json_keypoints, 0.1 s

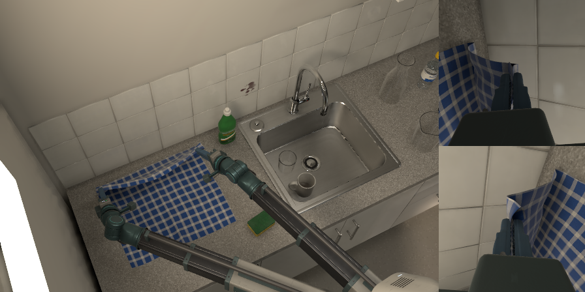R 514 706 1090, 41 78 -47, -23 -41 -88, 2. L 234 987 1090, 63 62 -47, 33 33 88, 2. Camera -387 295 2710, 50 18 -85, 33 -95 -1
{"right": {"points": [463.9, 612.1, 1146.4, 516.1, 710.2, 1099.7, 511.0, 701.0, 1080.0]}, "left": {"points": [158.4, 912.6, 1146.1, 237.3, 991.1, 1099.9, 229.9, 983.7, 1080.1]}}

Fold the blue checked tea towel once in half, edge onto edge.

{"right": {"points": [439.5, 598.5, 1131.3, 494.9, 684.7, 1068.0, 487.6, 673.7, 1050.3]}, "left": {"points": [144.0, 892.9, 1130.7, 216.8, 965.4, 1067.8, 207.3, 955.8, 1049.7]}}
